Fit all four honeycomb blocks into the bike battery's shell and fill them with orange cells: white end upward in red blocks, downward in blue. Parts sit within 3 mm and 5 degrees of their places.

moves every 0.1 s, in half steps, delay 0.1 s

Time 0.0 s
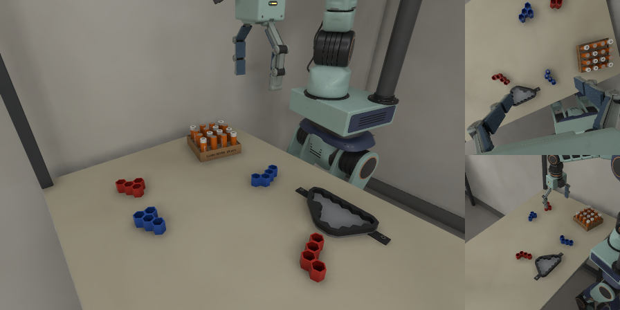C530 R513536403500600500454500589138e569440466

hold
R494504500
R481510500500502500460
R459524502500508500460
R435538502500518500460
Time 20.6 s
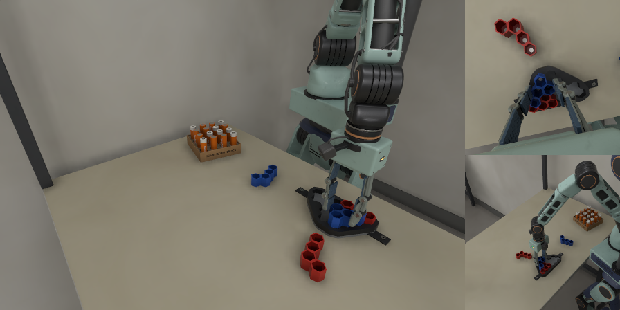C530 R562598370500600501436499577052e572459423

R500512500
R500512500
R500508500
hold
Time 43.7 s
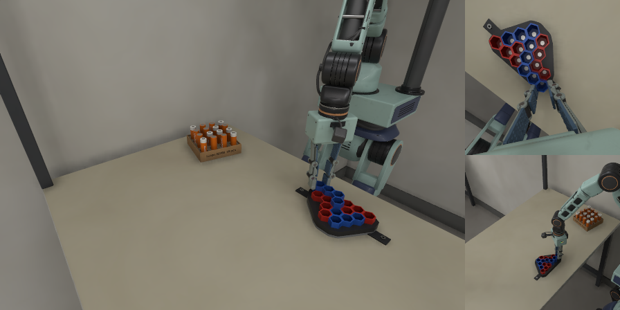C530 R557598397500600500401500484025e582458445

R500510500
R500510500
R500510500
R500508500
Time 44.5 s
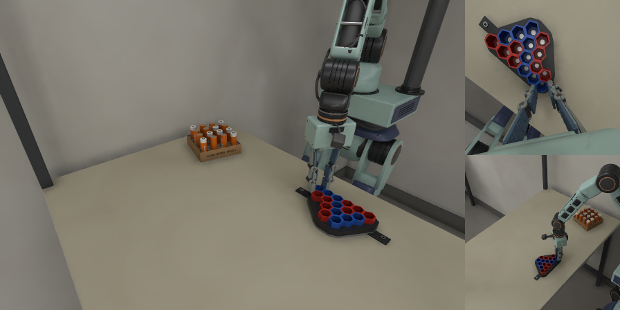C530 R557601397500600500401500484025e581460443

hold
hold
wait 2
R501484498
R499466502
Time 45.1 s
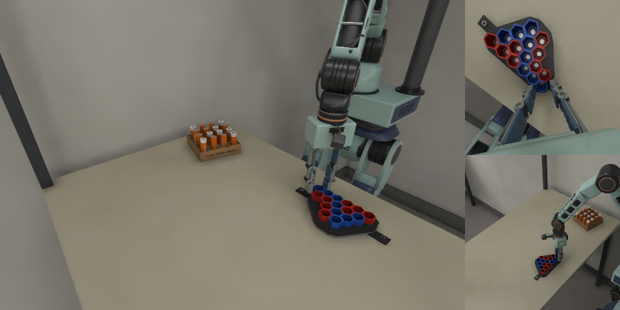C530 R557601397500600500401500484035e581460443

R489448514500502500500
R474440531500504500496
R452446550500510500500
R439458568501516498500
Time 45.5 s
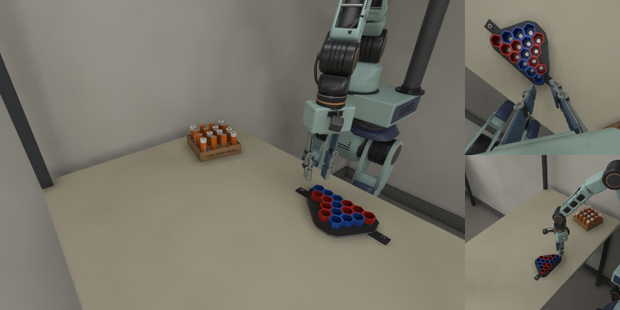C530 R554591400499600500401499485035e583454451

R429468576501520498500
R427474579502520501500
R427480579502520501500
R427482579500520500500
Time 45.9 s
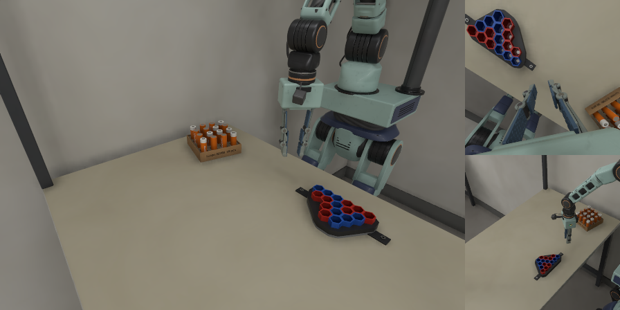C530 R539583416500600500400500499032e581450461

R426482581500520500500
R427482579502520501500
R427482579502520501500
R426484581502520501500
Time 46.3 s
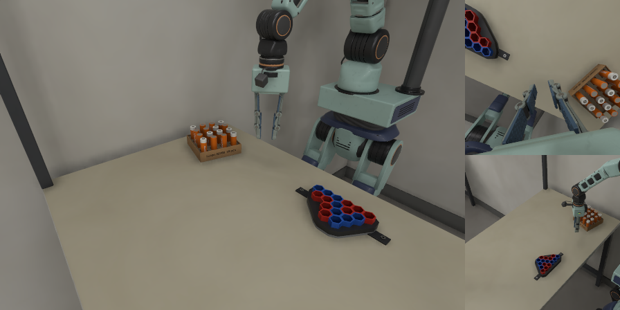C530 R523579434500600500401500514032e577449469

R427490579502520501500
R428496578500520500500
R438512565500514500500
R453526553502508501500
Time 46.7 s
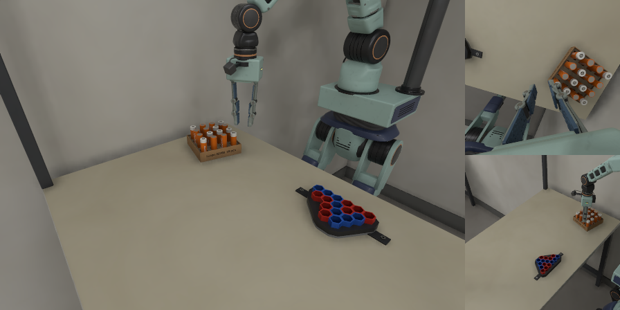C530 R506576451500600500404500529032e571450473

R473530528502504501500
R489524510
R499514502
hold
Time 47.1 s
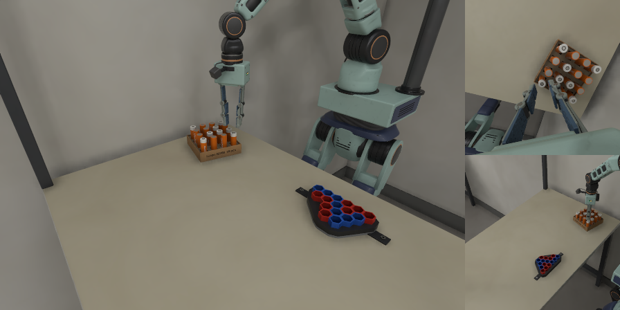C530 R499582459501600500406500533032e564454474

hold
hold
hold
R503508502
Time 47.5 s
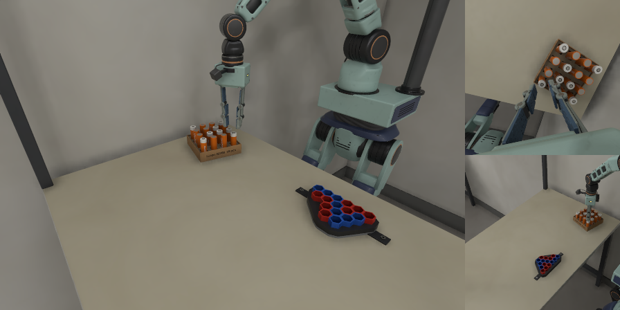C530 R500582459500600501406500533032e564454474

R505518503
R503528502
R501534503
R502526501
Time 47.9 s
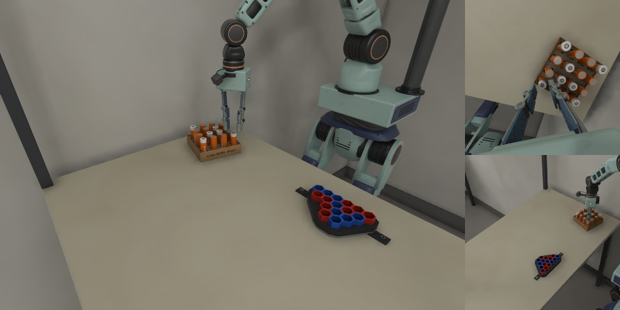C530 R500587459500600501406500533032e562455473

R500514500e495506490
R500506500
R500504500
hold
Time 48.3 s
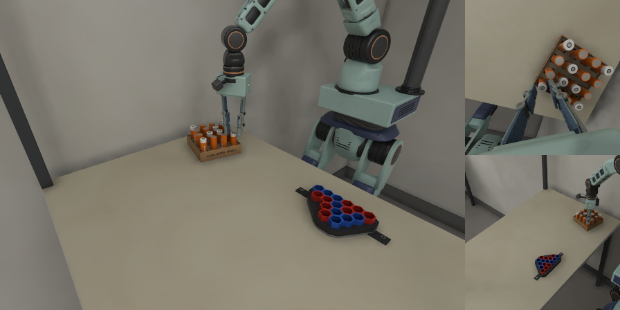C530 R500590459500600501406500533031e560457472

hold
R500500500500500500479
hold
hold
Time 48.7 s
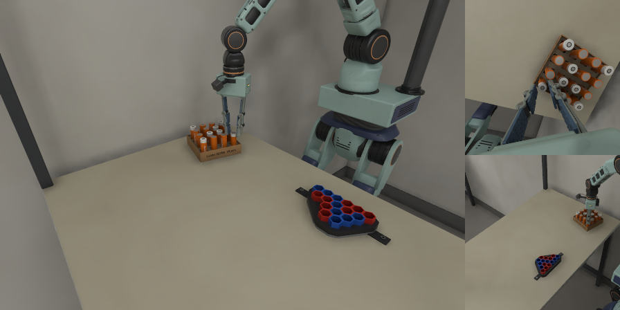C530 R500590459500600501406500533025e560457472

hold
hold
hold
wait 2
R500486500
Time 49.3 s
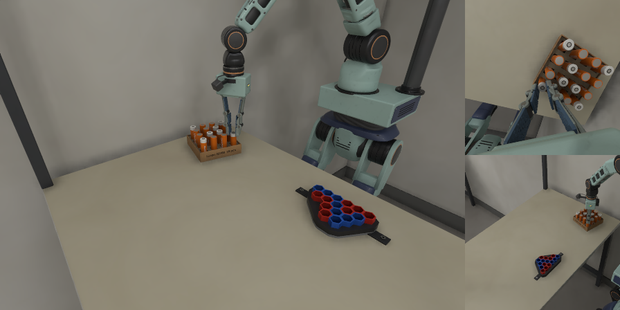C530 R500590459500600501406500533020e560457472

R500468500
R504452498
R508446491
R526456469
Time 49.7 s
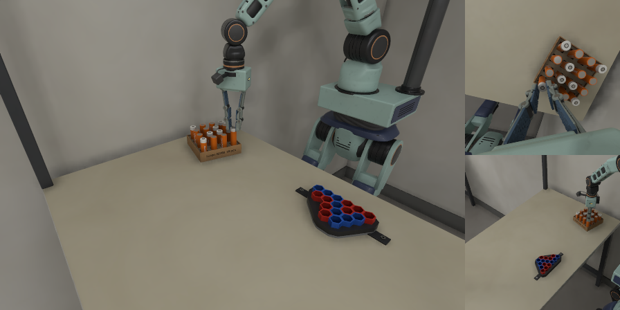C530 R501584459500600500406500533020e564454473

R545474446
R560490429
R568498420
R573500416
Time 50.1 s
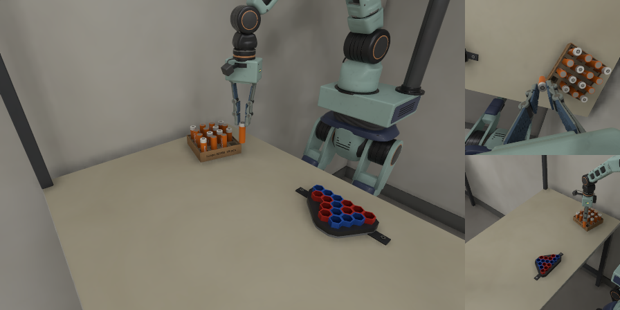C530 R510577449500600501406499533020e572450472

R574500414
R572500415
R571500417
R573500416
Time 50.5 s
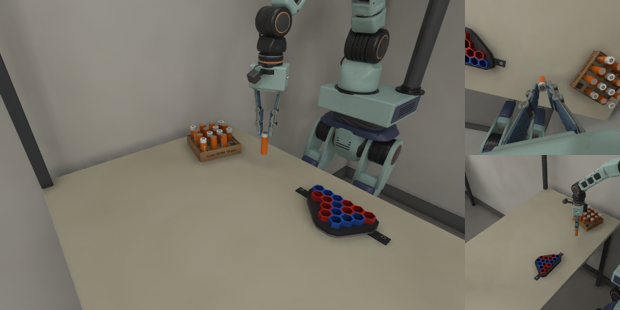C530 R526577430500600501406499533020e580448466

R573500416
R572500415
R572500415
R572500418
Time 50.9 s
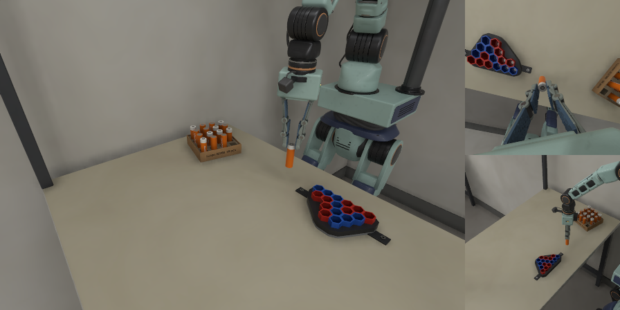C530 R542577412500600501406499533020e585449460

R572500418
R573500416
R571502417
R571504417
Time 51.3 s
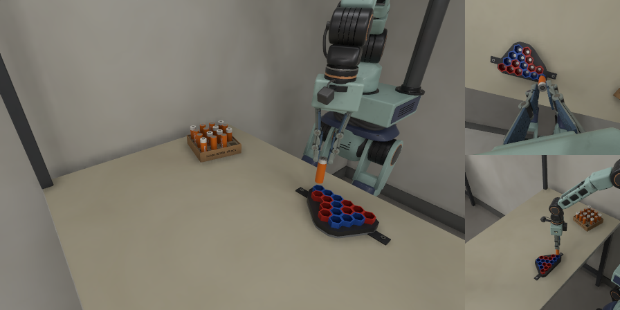C530 R558577393500600502406499533020e590451452

R568506420
R560510429e526522458
R550514442
R534512460
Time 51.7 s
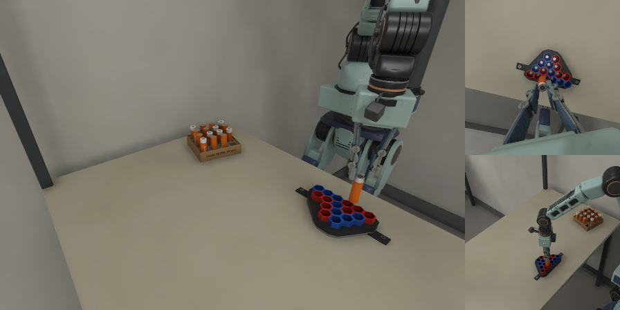C530 R573579376500600502406499533020e595456442

R519508477
R508504491
hold
hold
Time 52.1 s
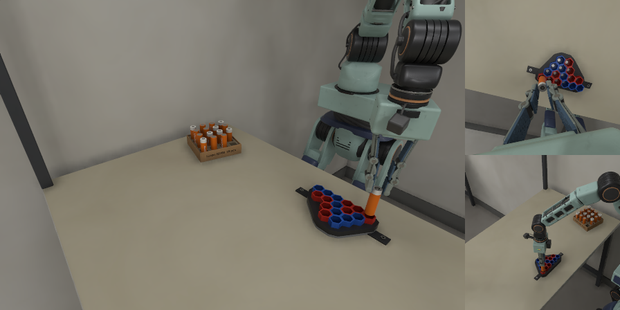C530 R579581370500600501406500533020e597459438

hold
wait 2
R500502500
R499506497
R499508497
